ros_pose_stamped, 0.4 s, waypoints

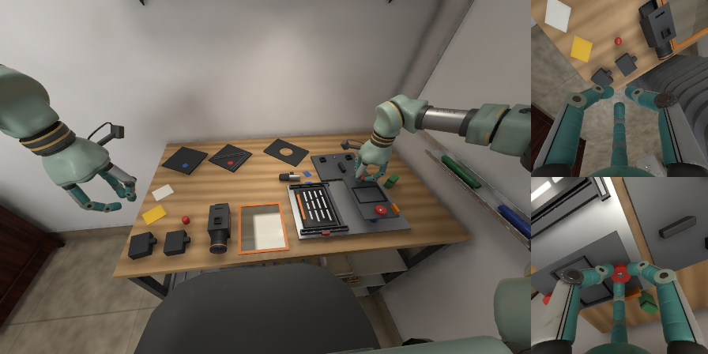R 536 -388 856, 0 0 -100, 57 -82 0, 20, tips 0 -18 145, 17 10 146, -15 8 145. L 403 284 997, 0 -18 -98, 0 -98 18, 20, tips 0 18 147, 16 -9 147, -15 -9 147. Base. Head -6 46. Camera 106 -8 1340, 69 -7 -72, -10 -100 0
right_pose: {position: {x: 0.5364, y: -0.3882, z: 0.8563}, orientation: {x: 0.955, y: 0.296, z: 0.001, w: 0.001}}
right_gripper: {position: 0.0200}
right_thumb: {thumb_x: 0.0000, thumb_y: -0.0175, thumb_z: 0.1454}
right_index: {index_x: 0.0171, index_y: 0.0099, index_z: 0.1462}
right_middle: {middle_x: -0.0148, middle_y: 0.0078, middle_z: 0.1449}
left_pose: {position: {x: 0.4029, y: 0.2842, z: 0.9974}, orientation: {x: 0.996, y: 0.001, z: 0.002, w: 0.089}}
left_gripper: {position: 0.0199}
left_thumb: {thumb_x: 0.0000, thumb_y: 0.0180, thumb_z: 0.1468}
left_index: {index_x: 0.0158, index_y: -0.0090, index_z: 0.1469}
left_middle: {middle_x: -0.0153, middle_y: -0.0091, middle_z: 0.1466}
base: {forward: 0.0000, left: 0.0000, turn_left: 0.000}
head: {pan: -0.100, tilt: 0.799}

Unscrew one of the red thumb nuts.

right_pose: {position: {x: 0.5376, y: -0.3897, z: 0.8579}, orientation: {x: 0.862, y: 0.507, z: 0.001, w: 0.000}}
right_gripper: {position: 0.0051}
right_thumb: {thumb_x: 0.0000, thumb_y: 0.0034, thumb_z: 0.1336}
right_index: {index_x: -0.0107, index_y: -0.0085, index_z: 0.1262}
right_middle: {middle_x: 0.0113, middle_y: -0.0037, middle_z: 0.1270}
left_pose: {position: {x: 0.4028, y: 0.2841, z: 0.9975}, orientation: {x: 0.996, y: 0.001, z: 0.002, w: 0.089}}
left_gripper: {position: 0.0196}
left_index: {index_x: 0.0154, index_y: -0.0086, index_z: 0.1471}
left_middle: {middle_x: -0.0156, middle_y: -0.0085, middle_z: 0.1467}
base: {forward: 0.0000, left: 0.0001, turn_left: 0.000}
head: {pan: -0.100, tilt: 0.796}
